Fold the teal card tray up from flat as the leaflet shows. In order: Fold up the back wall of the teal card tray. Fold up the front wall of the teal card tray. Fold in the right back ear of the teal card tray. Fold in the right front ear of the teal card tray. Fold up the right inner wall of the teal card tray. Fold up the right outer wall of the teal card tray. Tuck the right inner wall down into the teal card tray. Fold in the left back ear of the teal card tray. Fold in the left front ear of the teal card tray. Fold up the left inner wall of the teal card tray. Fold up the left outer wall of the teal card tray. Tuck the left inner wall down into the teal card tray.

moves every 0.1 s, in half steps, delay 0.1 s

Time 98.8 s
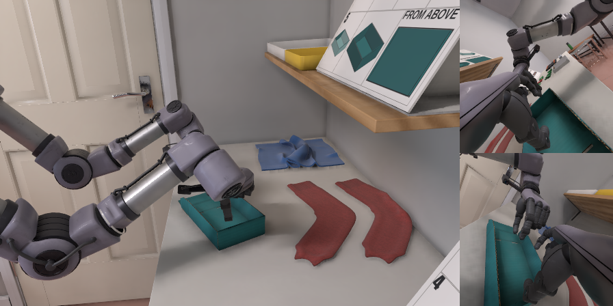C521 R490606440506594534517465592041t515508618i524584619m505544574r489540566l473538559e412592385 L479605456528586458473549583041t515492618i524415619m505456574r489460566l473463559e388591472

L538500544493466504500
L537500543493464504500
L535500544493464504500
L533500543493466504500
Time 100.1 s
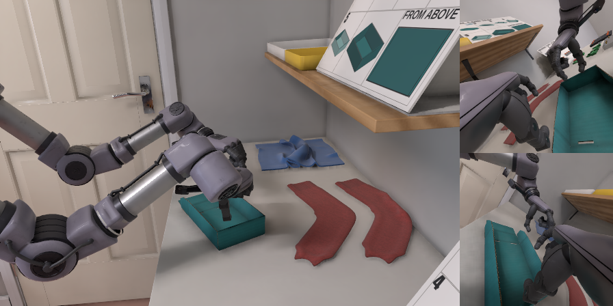C521 R490606440507594535518465592041t515508618i524584619m505544574r489540566l473538559e410593385 L494604475541585466435553555041t515492618i524415619m505456574r489460566l473463559e387591478

B500482520
L501502497 B500466537
B500453550
B501449553
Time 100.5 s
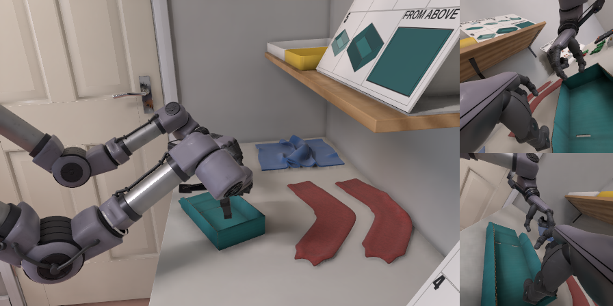C521 R490607443503594535509465593041t515508618i524584619m505544574r489540566l473538559e416593380 L490604477544585470431553549041t515492618i524415619m505456574r489460566l473463559e384591470

B501454549
B500467536
B500484518
hold
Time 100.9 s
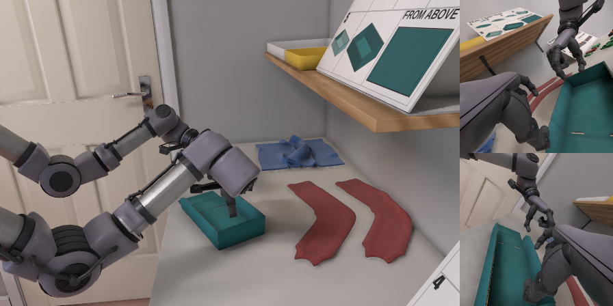C521 R491606444500594535499465594041t515508618i524584619m505544574r489540566l473538559e423593375 L487604478547585474426553541041t515492618i524415619m505456574r489460566l473463559e381591461

hold
hold
hold
hold
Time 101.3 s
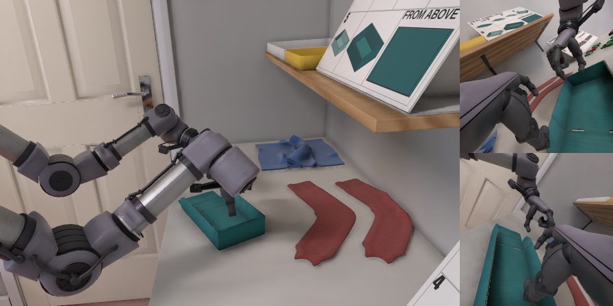C521 R490606445500594535500465594041t515508618i524584619m505544574r489540566l473538559e423593375 L487604479546585474426553541041t515492618i524415619m505456574r489460566l473463559e381591461

hold
hold
R497544499 L511508510500496500500
R494582499 L525516520500492500500
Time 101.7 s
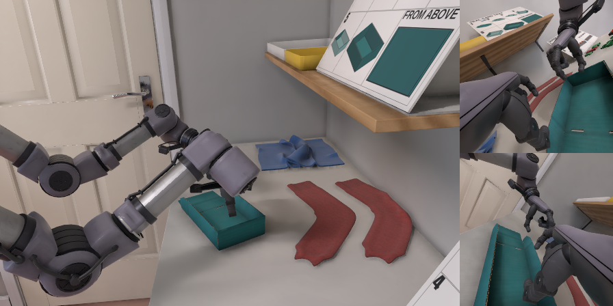C521 R490609445500594535500465594041t515508618i524584619m505544574r489540566l473538559e422594375 L488605480547585475425553540041t515492618i524415619m505456574r489460566l473463559e382590462

R493580500 L541522531
R498548501502500499500 L550526534
R504530502 L538534523
R502532499 L514540500
